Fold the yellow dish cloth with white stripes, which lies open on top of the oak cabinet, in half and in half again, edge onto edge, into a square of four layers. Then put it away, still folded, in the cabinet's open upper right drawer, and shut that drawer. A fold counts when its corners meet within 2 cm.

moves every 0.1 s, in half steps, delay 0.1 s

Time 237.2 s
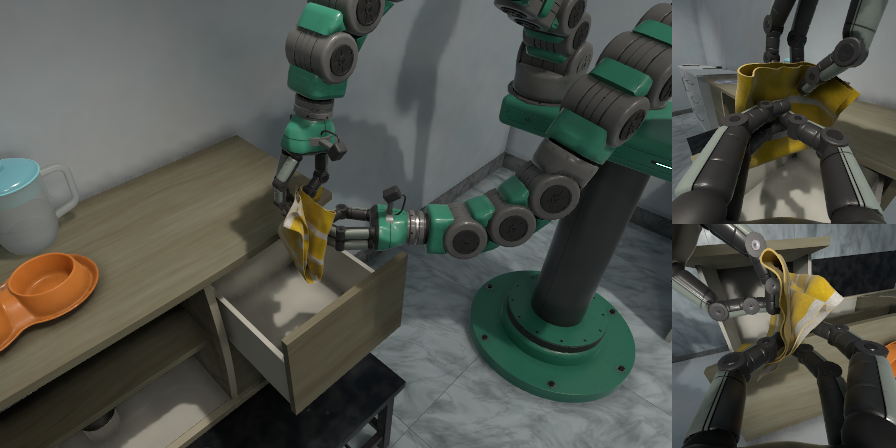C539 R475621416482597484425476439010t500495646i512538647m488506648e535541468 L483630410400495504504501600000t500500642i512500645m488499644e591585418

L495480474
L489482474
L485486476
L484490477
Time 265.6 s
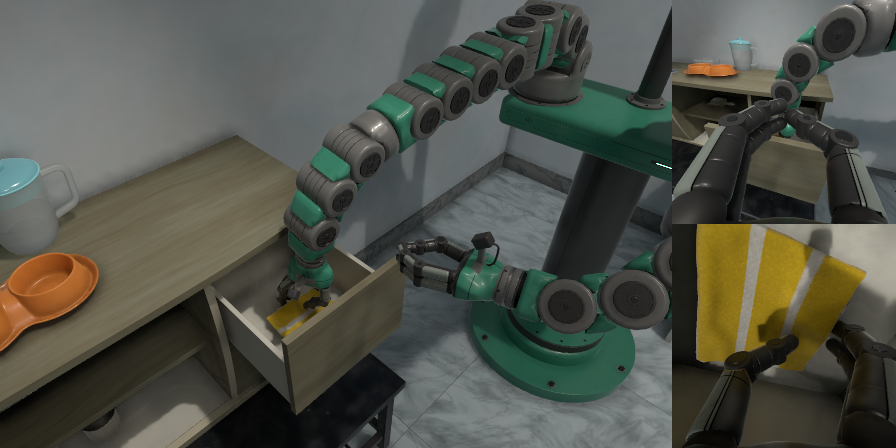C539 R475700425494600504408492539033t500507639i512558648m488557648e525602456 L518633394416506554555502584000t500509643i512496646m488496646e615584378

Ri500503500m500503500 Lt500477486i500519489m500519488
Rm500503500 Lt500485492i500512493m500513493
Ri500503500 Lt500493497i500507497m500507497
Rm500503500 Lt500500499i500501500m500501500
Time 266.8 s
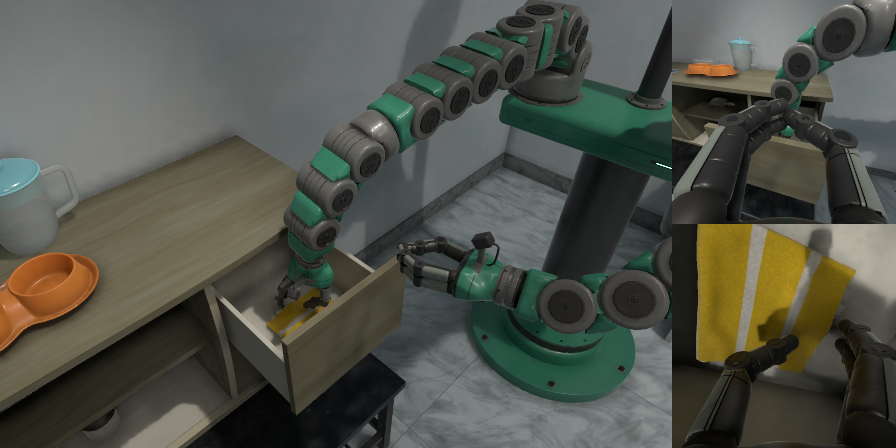C539 R475700425494600504408492539043t500507639i512568648m488568648e525602456 L518633394416506554555502584000t500506642i512498645m488498645e615584378

R500478500i500503499m500504499 Lt500486492i500512494m500512493
R506464500499504499500i500502500 Lt500493497i500506497m500507497
R514452500499510499500 Lt500501500i500501500m500501500
R524450499499516499500i500502500m500503499 Lt500506503i500496502m500496502
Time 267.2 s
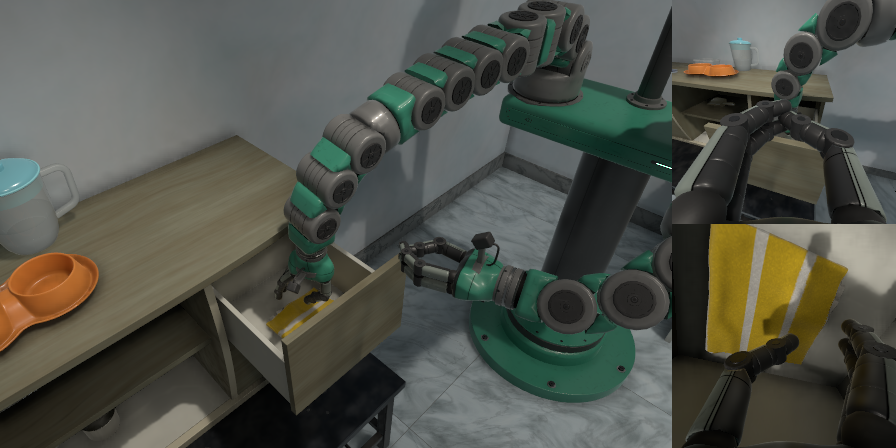C539 R476694425494600504409493541047t500507639i512571647m488572647e526598456 L518633394416506554555502584000t500503641i512499644m488500645e615584378

R534458498499520499500i500502499 Lt500506502
R530466497499518499500i500503499
R523480498499514499500m500501500
R511490500 Lt500500501i500501500m500501500
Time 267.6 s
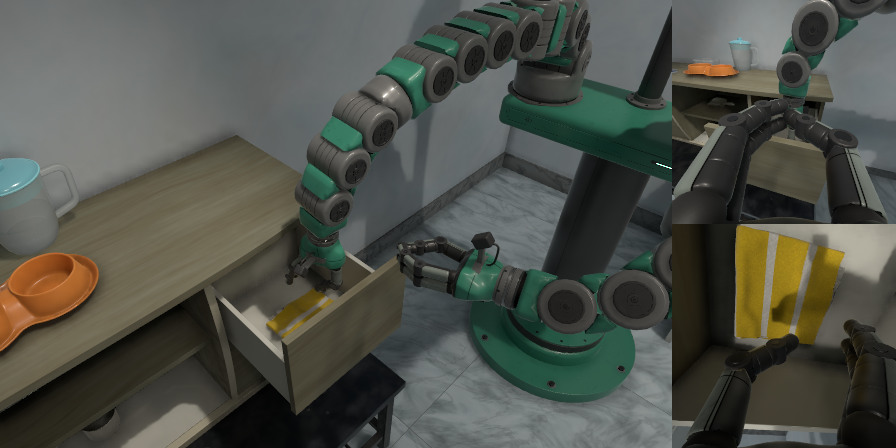C539 R482686425495600503415494552049t500507639i512573646m488574646e529585456 L518633394416506554555502584000t500508643i512496646m488497646e615584378

Lt500488495i500509496m500509496
R501500499 Lt500478488i500517491m500517491
Lt500477486i500518489m500519489
Rt500494502i500492502m500492502 Lt500486491i500512493m500513493
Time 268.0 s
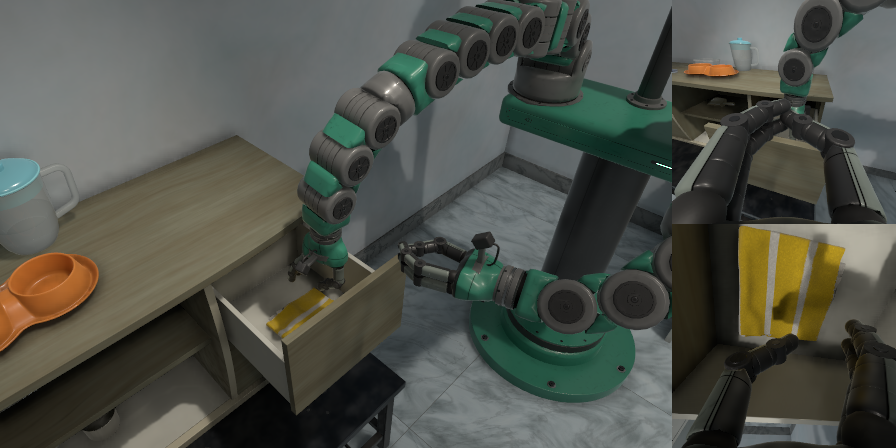C539 R483685425495600503416494554050t500507639i512574646m488574646e530583456 L518633394416506554555502584000t500503642i512499645m488500645e615584378

R506486495t500462508i500470501m500470501 L500510500499500496500t500493496i500506496m500507496
R512468486499496501500t500450506m500471500 L500522500497496491500t500500499i500501499m500502499
R520444478497494503500t500458503 L499536501493492487500t500505502i500496502m500497502
R526422475497492503500i500492498m500492498 L497548503491490481500t500505502m500497501
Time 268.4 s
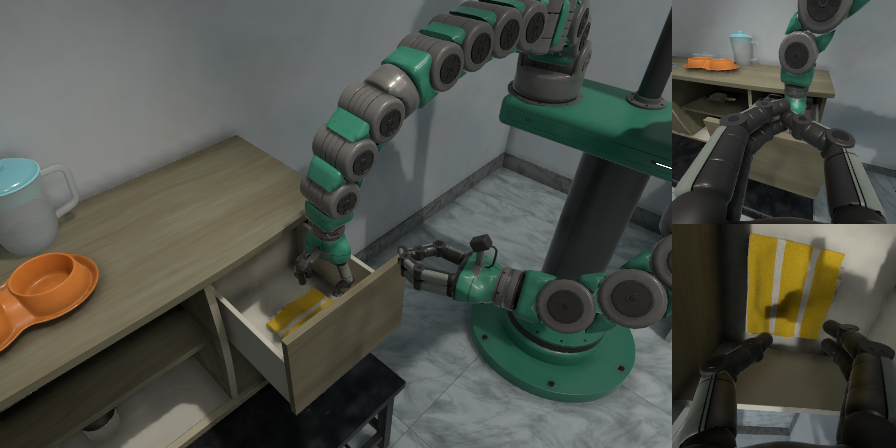C539 R485680423494600502415494553060t500470647i512548648m488548648e531580456 L518636394416510553553501585000t500505642i512499645m488499645e615584378

R520408478496492504500i500497499 L498556504489490477500m500497501
R512400489497494506500t500497500 L498556504488488476500
R507400502498496504500 L499558501488488476500t500501500i500501500m500500499
R504396504497496503500 L497554503488488476500t500489494i500510495m500509495
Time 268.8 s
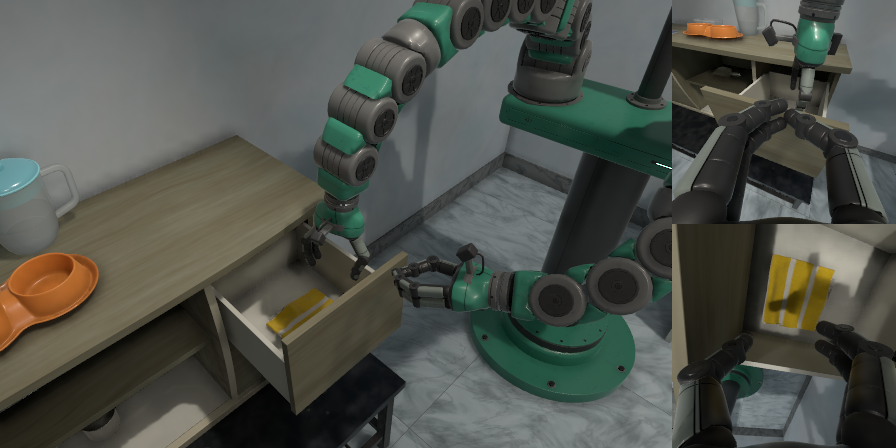C539 R489660420490599499413492548070t500456645i512543647m488543646e537563457 L517648394415527545546500589000t500509643i512496646m488496646e613582382

R502400511496496504500 L496554501488488476500t500479488i500518490m500517490
R504400521496494504500 L496554504488488476500t500477486i500518489m500518490
R506408530496494504500 L497554506489488477500t500486492i500512494m500512494
R505408531496496504500 L497552503488488478500t500493497i500506497m500507497
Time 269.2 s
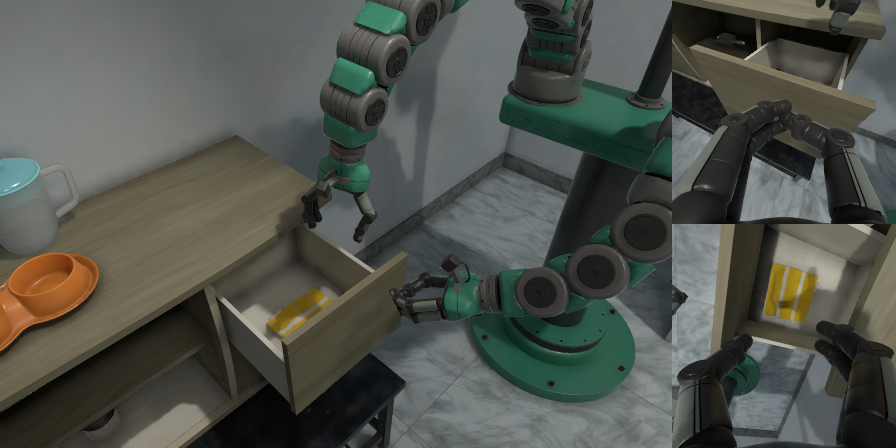C539 R490639423486599495411490545070t500456646i512543647m488543646e541545464 L517661394418545535539500592000t500502640i512500644m488500644e609580388

R503428527498498504500 L497542503491490481500t500500501i500501500m500501500
R501452518500498503500 L499528501493492487500t500506503i500496502m500497502
R500476508 L499514501496496493500t500506502m500497502
Li500497501
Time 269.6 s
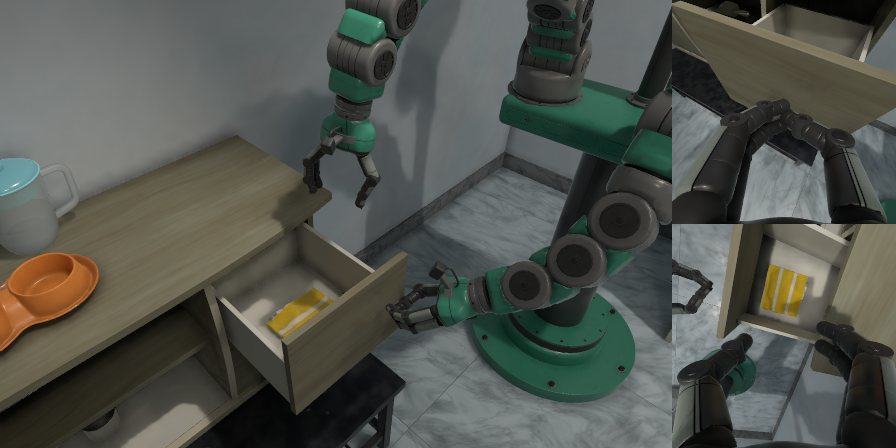C539 R491626428483598492411488544070t500456646i512543647m488543646e545532473 L516669395421555527533501594000t500505643i512498646m488498646e605580393

hold
R500500500 Lt500494497i500505497m500504497
Lt500483491i500514493m500513493
R500492511 L496500507t500476485i500520488m500519488
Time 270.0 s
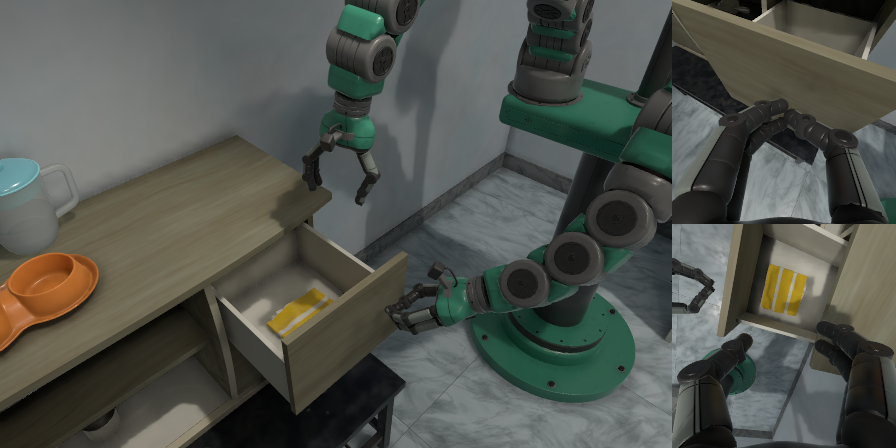C539 R491625428484598493411488544070t500456646i512543647m488543646e545531473 L516669395422556527533501594000t500507643i512498645m488498645e605580394

R499482525 L490500512t500482490i500515492m500515492
R500468547 L480500522t500490494i500509495m500509495
R500456564 L472500529t500497499i500503499m500503499
R501454571 L465500539t500503501i500498501m500499501
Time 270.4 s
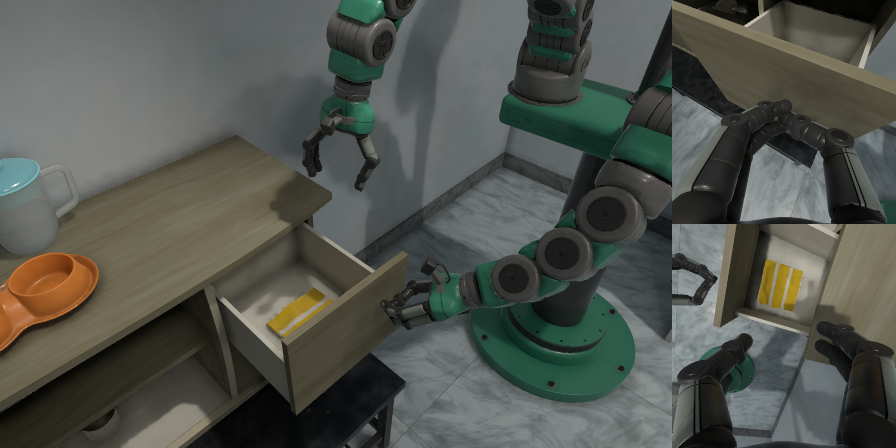C539 R491620436483598492411488544070t500456646i512543647m488543646e546527478 L513670398422556527533501594000t500503641i512500644m488500644e603580396

R502454569 L458498545t500506503i500496502m500496502
R500462555 L450498555
R500476538 L443498559i500497501
R499488523 L442498561t500503501
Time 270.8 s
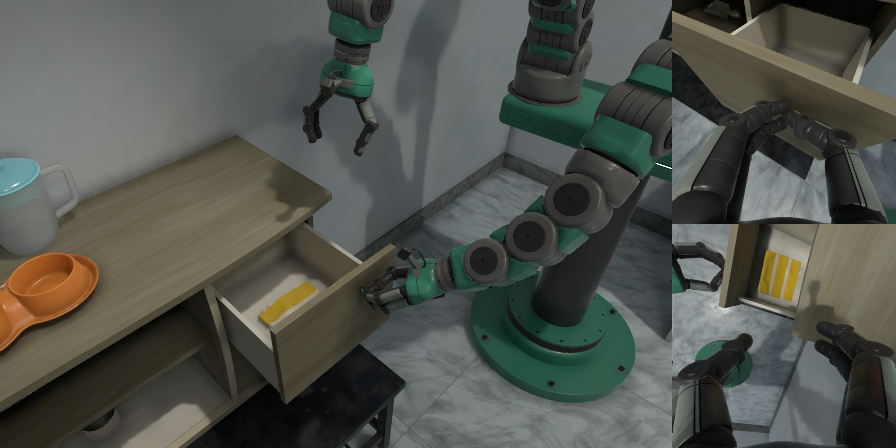C539 R491611448483598492411488544070t500456646i512543647m488543646e547518490 L504670408422556527533501594000t500507643i512497645m488497646e596581404

L442498561t500501500i500499501m500501500
R500500500 L443498559t500489494i500509496m500510495
L443500562t500478488i500517491m500518490
L443500562t500477486i500519489m500519489e470520550
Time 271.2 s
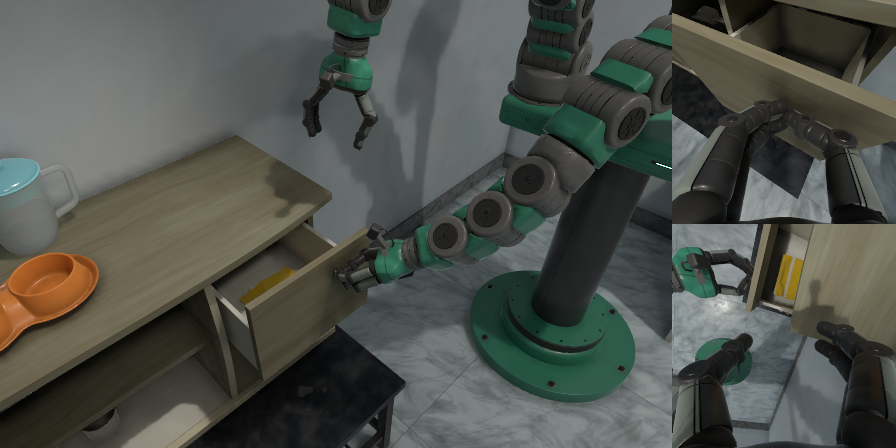C539 R491610450483598493411488544070t500456646i512543647m488543646e547516493 L492669421422556527533501594000t500506642i512497646m488499645e588583414

L442500563t500487492i500514493m500512493e472522549
L444500561t500495497i500507497m500507497e472522546
R500500500 L446498562t500501501i500502500m500501500e472522546
L452498551t500507503i500497502m500496502
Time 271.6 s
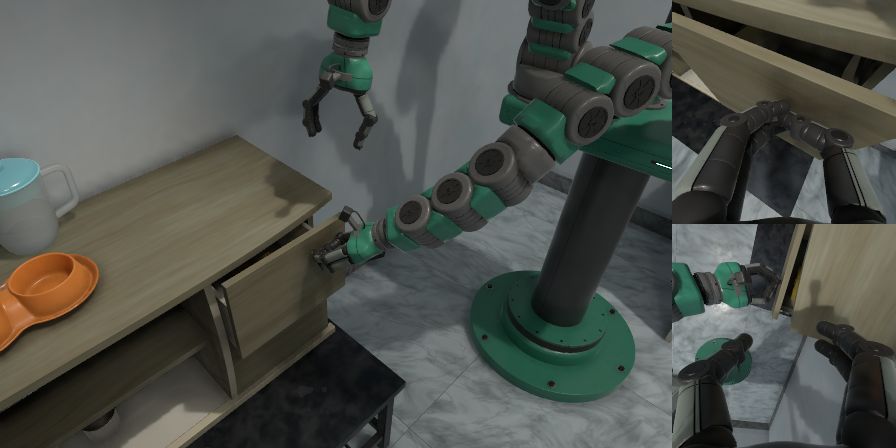C539 R491610450483598493411488544070t500456646i512543647m488543646e547516493 L480669434422556527534501594000t500502641i512499645m488500645e582588424

L459500541t500507502
L469500529m500497501
L480500519
L488500511t500500501i500499500m500500499
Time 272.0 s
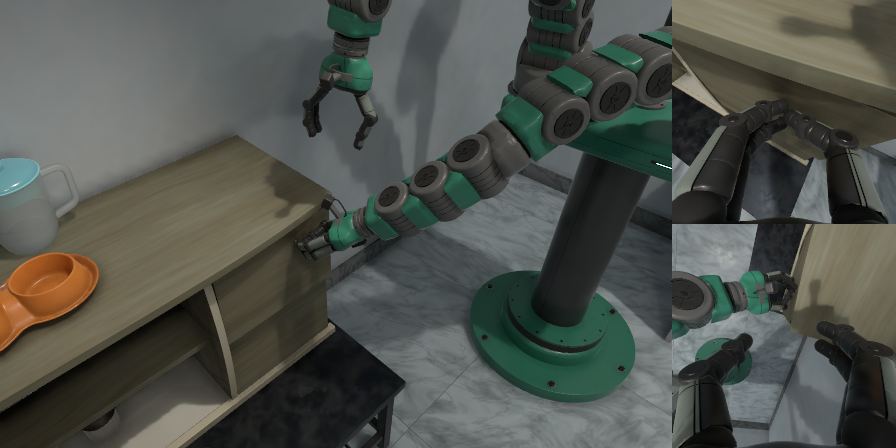C539 R491610450483598493411488544070t500456646i512543647m488543646e547516492 L473669441422556527533501594000t500509643i512497646m488497646e577591431

Lt500488495i500508496m500509495
Lt500478489i500516491m500517491
Lt500477486i500519489m500518490
Lt500486492i500513493m500512494
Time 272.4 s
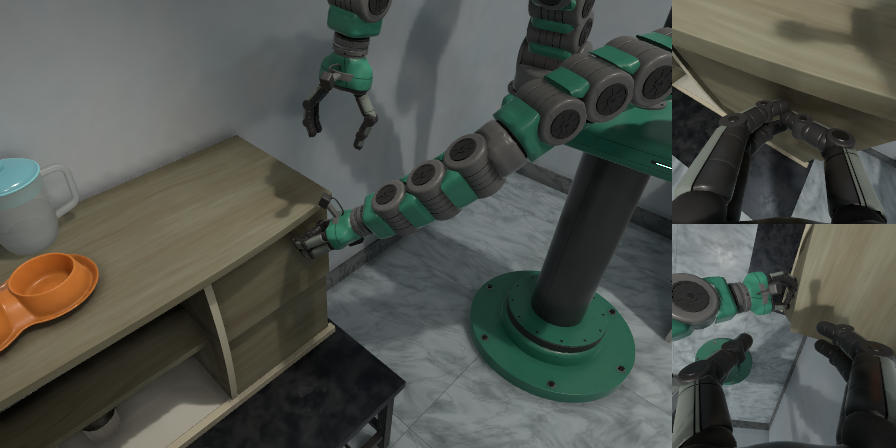C539 R491610450484598493411488544070t500456646i512543647m488543646e547516492 L472669442421556527533501594000t500503641i512499645m488500644e577592432

L498500504t500494496i500508496m500507497
L494500508t500501500i500502499m500501500
L491500511t500507503i500497502m500497502
L491500511m500496502
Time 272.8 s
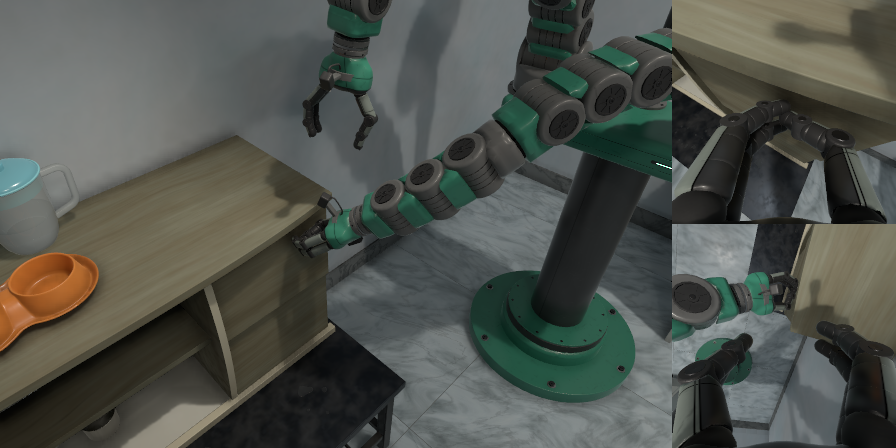C539 R491610450484598493411488544070t500456646i512543647m488543646e547516492 L471669443421556527533501594000t500504641i512499645m488499645e576592432

L493500510t500505502
L493500510
L493500510t500501500i500499500m500500499
L490500510t500489494i500508496m500509495
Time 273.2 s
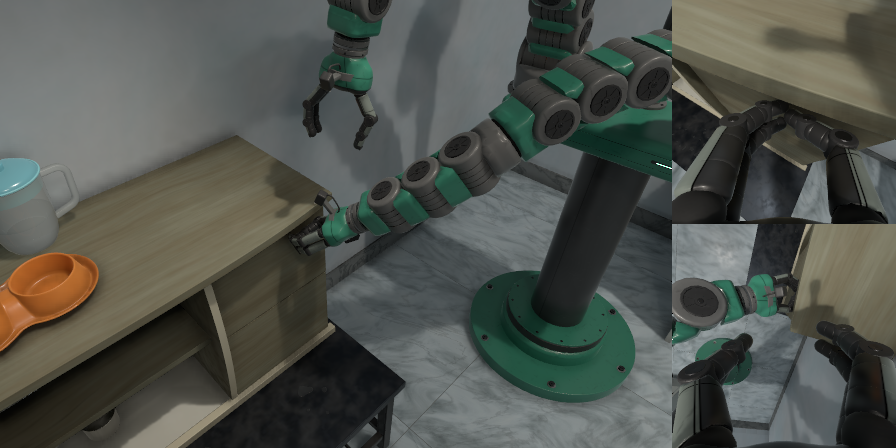C539 R491610450484598493411488544070t500456646i512543647m488543646e547516492 L470669445422556527533501594000t500509643i512497646m488496646e575593433

L490500510t500478488i500516491m500517490
L500500500500500500500t500477487i500518491m500518490
R500500500 Lt500486492i500513494m500512494
Lt500495497i500507497m500507497
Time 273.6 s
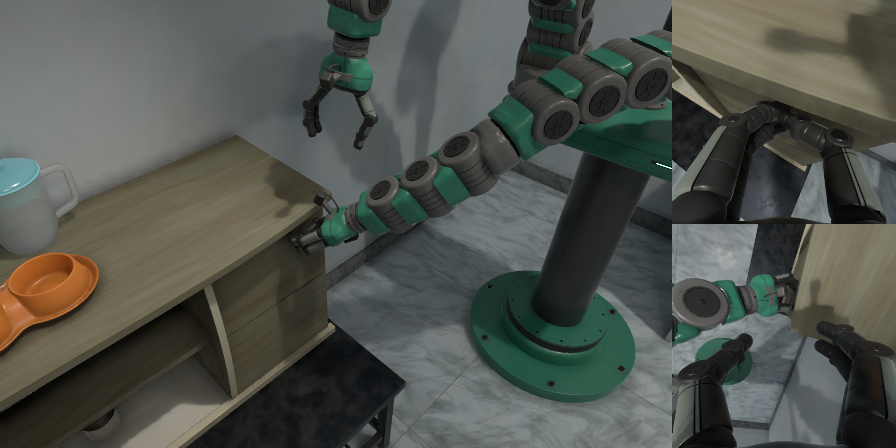C539 R491610450484598493411488544070t500456646i512543647m488543646e547516492 L470669445421556526533501595000t500502641i512500644m488500644e575593434

Lt500501500i500501500m500502500
R500500500 L500500503t500506502i500496502m500497502
Lt500506502m500497502
L499500501m500497501
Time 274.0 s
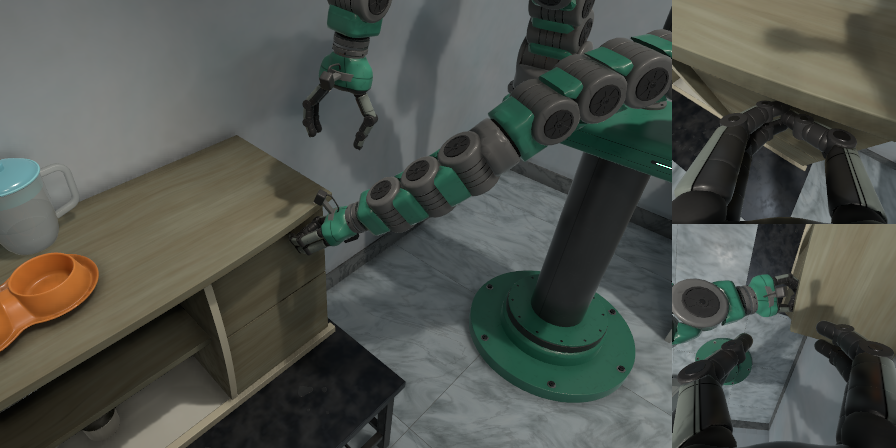C539 R491610450484598493411488544070t500456646i512543647m488543646e547516492 L470669445421556526533501595000t500506642i512498645m488498646e575593434

L506500495499502499500t500506502i500494502m500494501
L518498481500504497500t500515502i500483503m500484502
L531494463502504496500t500523502i500475502m500473501
L545488449t500523501i500476500m500473500
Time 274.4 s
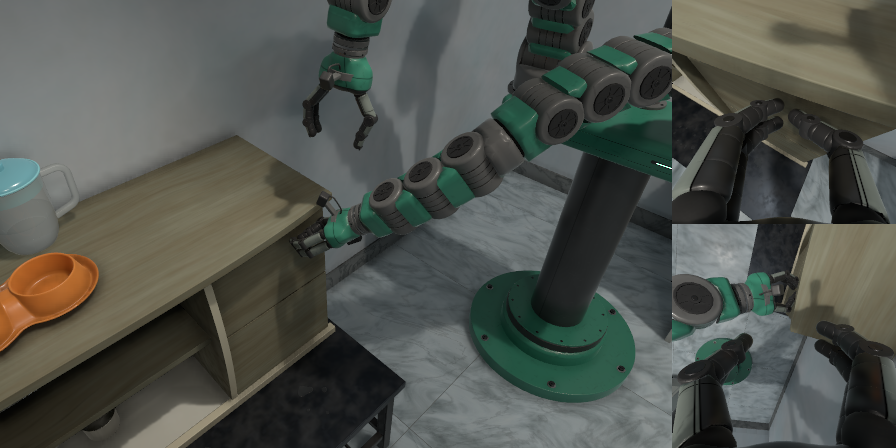C539 R491610450484598493411488544070t500456646i512543647m488543646e547516493 L472669442423557528534501594011t500517644i512488647m488489647e576592432

L550478442t500515500i500482499m500482499
L547470445t500506500
L538472459
L526478472
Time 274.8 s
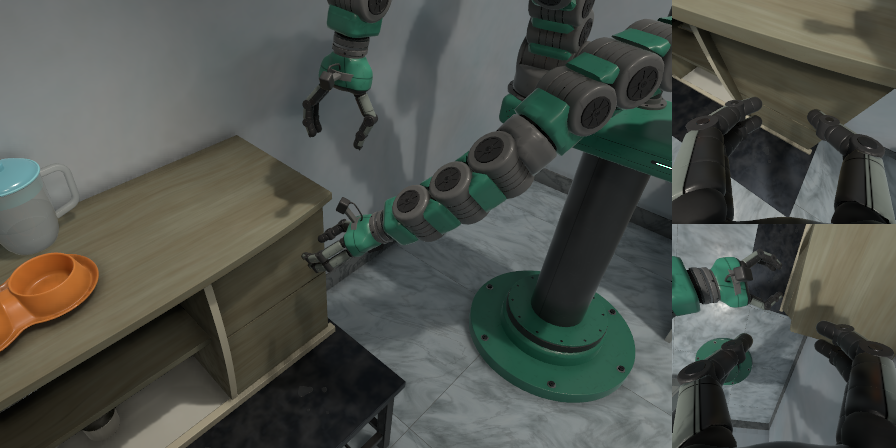C539 R491610450484598493411488544070t500456646i512543647m488543646e547516493 L482664431423557528534500594051t500535645i512467647m488467647e582584424

L515486486
L507496493t500499501i500501500m500501500
Li500501500
Lt500499500
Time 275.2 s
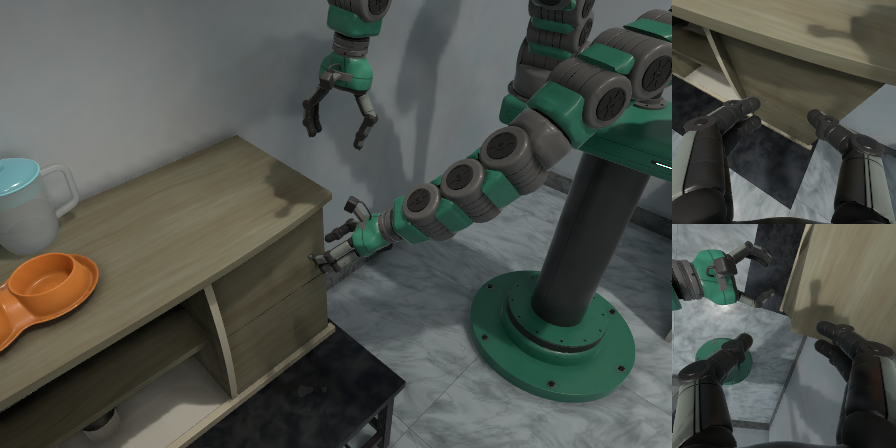C539 R491610450484598493411488544070t500456646i512543647m488543646e547516493 L484661428423557528535500594051t500535646i512467647m488466647e584580422

hold
hold
hold
hold
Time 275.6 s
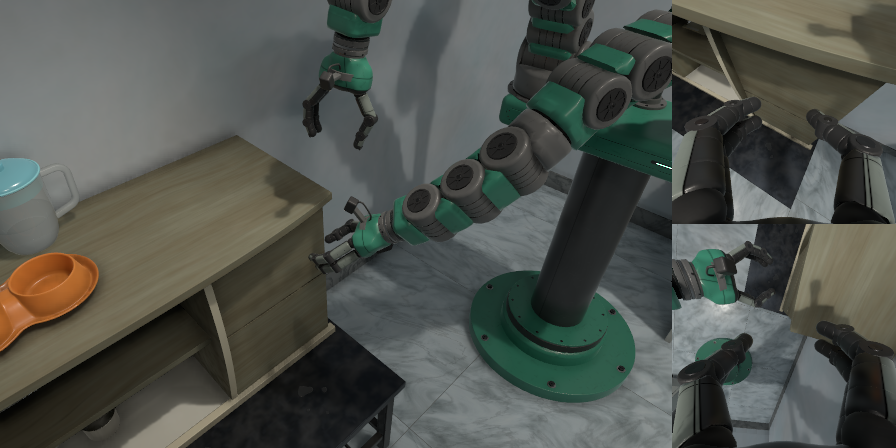C539 R491610450484598493411488544070t500456646i512543647m488543646e547516493 L485661428423558528535500594050t500534645i512467647m488467647e584580421

hold
hold
hold
hold
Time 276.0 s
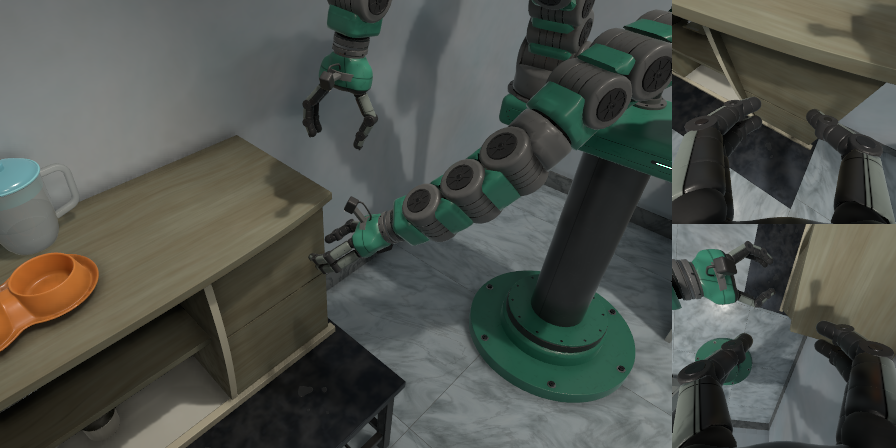C539 R491610450484598493411488544070t500456646i512543647m488543646e547516493 L485661428423558528535500594050t500534645i512467647m488467647e584580421

hold
hold
hold
hold
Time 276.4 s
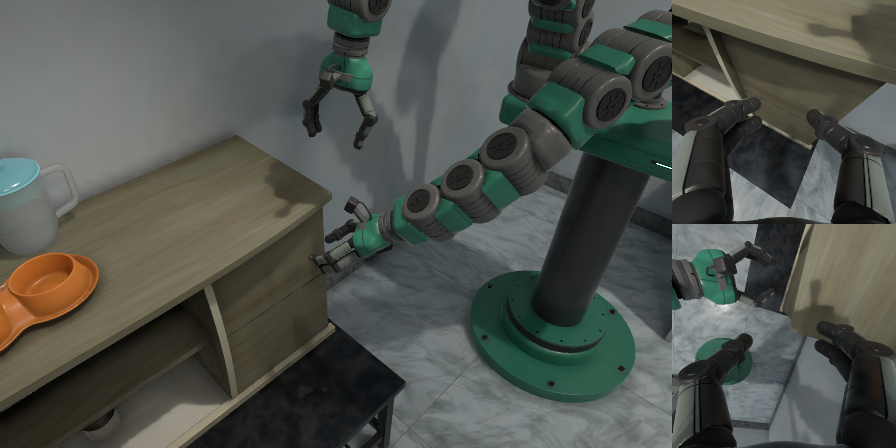C539 R491610450484598493411488544070t500456646i512543647m488543646e547516492 L485661428423558528535500594050t500534645i512467647m488467647e584580421

hold
hold
hold
hold
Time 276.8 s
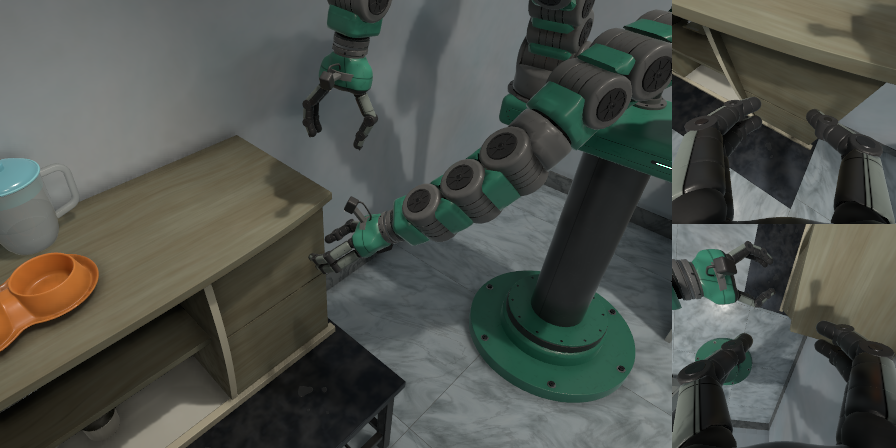C539 R491610450484598493411488544070t500456646i512543647m488543646e547516492 L485661428423558528535500594050t500534645i512467647m488467647e584580421

done
